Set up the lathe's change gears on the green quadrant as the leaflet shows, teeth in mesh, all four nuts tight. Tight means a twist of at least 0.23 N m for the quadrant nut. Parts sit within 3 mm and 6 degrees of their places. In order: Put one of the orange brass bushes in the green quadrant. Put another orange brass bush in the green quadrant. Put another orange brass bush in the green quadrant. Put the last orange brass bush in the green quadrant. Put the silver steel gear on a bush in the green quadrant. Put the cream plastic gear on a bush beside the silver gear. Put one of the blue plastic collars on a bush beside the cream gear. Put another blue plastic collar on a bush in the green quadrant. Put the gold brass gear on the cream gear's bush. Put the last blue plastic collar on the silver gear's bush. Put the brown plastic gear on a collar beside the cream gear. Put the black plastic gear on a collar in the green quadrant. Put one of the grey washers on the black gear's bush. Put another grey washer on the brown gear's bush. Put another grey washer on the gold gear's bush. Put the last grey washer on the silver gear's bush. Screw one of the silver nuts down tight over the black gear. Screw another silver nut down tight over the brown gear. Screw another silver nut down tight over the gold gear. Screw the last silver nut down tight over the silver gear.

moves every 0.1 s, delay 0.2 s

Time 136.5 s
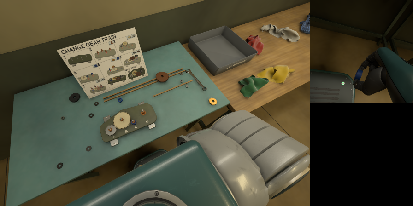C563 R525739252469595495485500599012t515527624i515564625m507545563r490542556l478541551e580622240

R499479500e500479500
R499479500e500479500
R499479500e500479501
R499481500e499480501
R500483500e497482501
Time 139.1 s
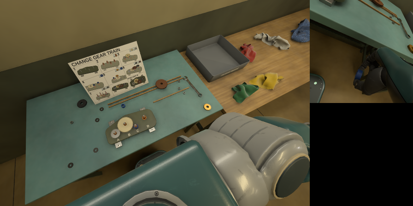C563 R554694267487599498475499597012t515527624i515564625m507545563r490542556l478541551e612581262

R498465538508492485500
R490474545508492485500
R483484549508493485500
R478491548508493485500
R475497546508492485500
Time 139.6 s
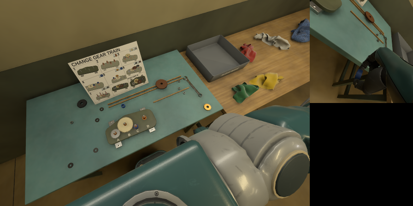C563 R556674283511599510463495593012t516528624i515564625m507544563r490542556l478541551e612567278

R474500546508492485500
R473502547508492485500t500512496i502487496
R473503547508492486500
R473504547508492486500e480541502
R474507547508492485500e476540507
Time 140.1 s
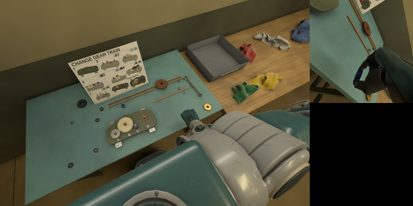C563 R545672309534590526449495586012t516528624i515564625m507544563r490542556l478541551e609582274

R475514544507492485500
R479521537507493487500
R487525522505495491500
R495525507503496495500
R500516499502498498500
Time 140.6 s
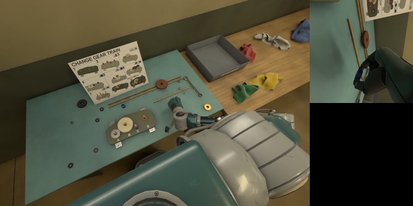C563 R533678333551575542437499578012t516527624i515564625m507544563r490542556l478541551e596604276

hold
hold
hold
hold
hold
